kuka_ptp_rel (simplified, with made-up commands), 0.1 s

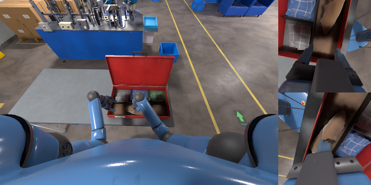R joints -34 6 101 3 -105 -88, 406 17 902, 1 7 -100, 84 54 4, 2. L joints 16 -1 110 27 -109 -99, 427 215 926, 8 -42 -90, -100 2 -10, 75. Torso joints 759. Base. Head 0 58. Camera 99 0 1671, 53 0 -85, 0 -100 0

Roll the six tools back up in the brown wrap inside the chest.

R: PTP_REL {A1 -0.05, A2 0.06, A3 -0.31, A4 -0.01, A5 0.25, A6 0.03}
R: GRIP(0.6)
